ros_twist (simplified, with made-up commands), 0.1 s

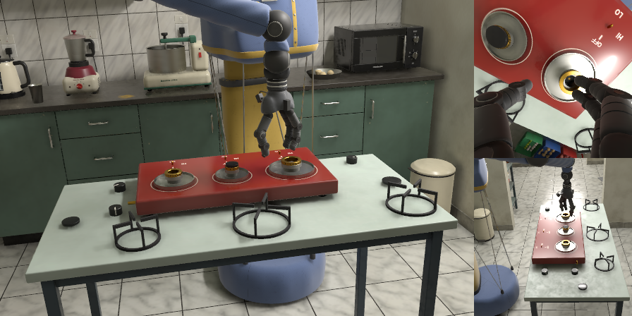R 702 -308 149, 0 -1 -100, -27 96 -1, 77, tips 0 -51 177, 15 49 178, -15 49 178. Base. Camera 1953 -949 632, -87 35 -34, 39 92 -5

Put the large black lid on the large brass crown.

twist: {linear: {x: 0.077, y: 0.187, z: -0.001}, angular: {x: 0.04, y: 0.02, z: 0.07}}
gripper: {position: 0.077}
thumb: {thumb_x: 0.000, thumb_y: 0.000, thumb_z: 0.000}
index: {index_x: 0.000, index_y: 0.000, index_z: 0.000}
middle: {middle_x: 0.000, middle_y: 0.000, middle_z: 0.000}
cmd_vel: {linear: {x: 0.000, y: 0.000}, angular: {z: 0.00}}
